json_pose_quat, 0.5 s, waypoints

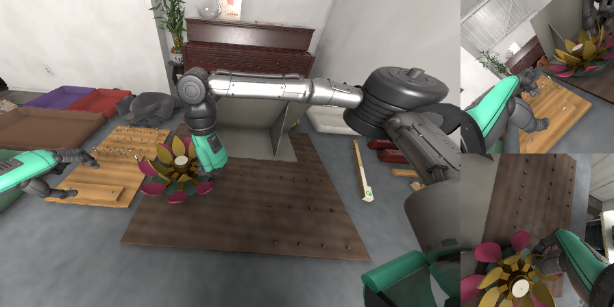R 454 -54 97, 30 38 -88, -65 -59 -47, 0, tips 14 41 124, 22 53 125, 6 54 124, -10 43 56, -22 42 51. L 491 239 96, 33 -26 -91, -71 57 -42, 58, tips 15 -10 124, 24 -84 125, 6 -83 126, -10 -41 66, -21 -39 60. Base. Camera 173 -27 428, 66 -25 -70, -29 -95 6
{"right": {"position": [0.454, -0.054, 0.097], "rotation": [0.239, -0.890, 0.384, -0.063], "gripper": 0.000, "thumb": [0.014, 0.041, 0.124], "index": [0.022, 0.053, 0.125], "middle": [0.006, 0.054, 0.124], "ring": [-0.010, 0.043, 0.056], "little": [-0.022, 0.042, 0.051]}, "left": {"position": [0.491, 0.239, 0.096], "rotation": [0.094, -0.423, 0.880, -0.194], "gripper": 0.058, "thumb": [0.015, -0.010, 0.124], "index": [0.024, -0.084, 0.125], "middle": [0.006, -0.083, 0.126], "ring": [-0.010, -0.041, 0.066], "little": [-0.021, -0.039, 0.060]}, "base": [0.000, 0.000, 0.000]}

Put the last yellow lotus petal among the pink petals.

{"right": {"position": [0.454, -0.054, 0.092], "thumb": [0.024, 0.075, 0.105], "index": [0.019, 0.033, 0.115], "middle": [0.005, 0.040, 0.116], "ring": [-0.011, 0.043, 0.056]}, "left": {"gripper": 0.059, "thumb": [0.016, -0.010, 0.124], "index": [0.024, -0.085, 0.125], "middle": [0.006, -0.084, 0.126], "little": [-0.022, -0.040, 0.059]}}
